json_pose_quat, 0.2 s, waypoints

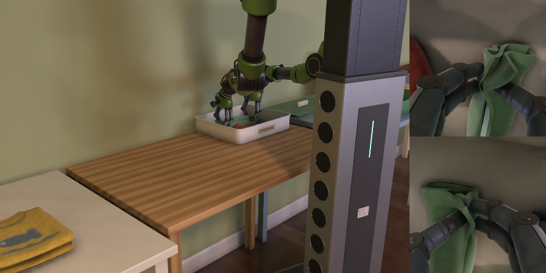R 668 -145 34, 0 0 -100, -88 -48 0, 1, tips 0 -19 143, 12 0 144, -12 -1 145. L 622 40 34, 0 0 -100, 97 24 0, 3, tips 0 19 143, 12 -1 145, -12 -1 145. Base. Camera -1006 971 589, 85 -43 -31, -46 -89 -1
{"right": {"position": [0.668, -0.145, 0.034], "rotation": [0.000, 0.859, -0.511, 0.001], "gripper": 0.001, "thumb": [0.000, -0.019, 0.143], "index": [0.012, 0.000, 0.144], "middle": [-0.012, -0.001, 0.145]}, "left": {"position": [0.622, 0.040, 0.034], "rotation": [0.001, 0.616, 0.788, 0.000], "gripper": 0.003, "thumb": [0.000, 0.019, 0.143], "index": [0.012, -0.001, 0.145], "middle": [-0.012, -0.001, 0.145]}, "base": [0.000, 0.000, 0.000]}

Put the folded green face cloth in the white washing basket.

{"right": {"position": [0.665, -0.146, 0.046], "rotation": [0.001, 0.861, -0.508, 0.002], "gripper": 0.024, "thumb": [0.000, -0.023, 0.145], "index": [0.012, 0.022, 0.146], "middle": [-0.012, 0.019, 0.146]}, "left": {"position": [0.618, 0.039, 0.047], "rotation": [0.001, 0.611, 0.791, 0.000], "gripper": 0.025, "thumb": [0.000, 0.024, 0.145], "index": [0.012, -0.021, 0.146], "middle": [-0.012, -0.022, 0.146]}, "base": [0.000, 0.001, 0.001]}
